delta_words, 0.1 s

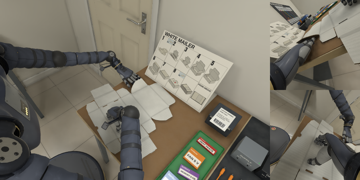R -101 749 442, -9 100 -4, -55 -2 83, 69, tips 15 5 125, 21 89 126, 4 88 125, -12 90 122, -27 91 108. L -36 806 756, 24 95 -19, -74 31 59, 27, tips 56 -104 75, 26 -142 99, 3 -151 105, -17 -145 98, -40 -123 85. Base. Camera 1569, 1 75 67, 100 -1 0

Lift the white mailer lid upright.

R right 1 down 14 near 1 tipnear 1 open 7t501500500i500500500m498515502r500500500l500500500 L right 13 near 18 tipaway 0 open 2t501500499i501499498m502498498r500500500
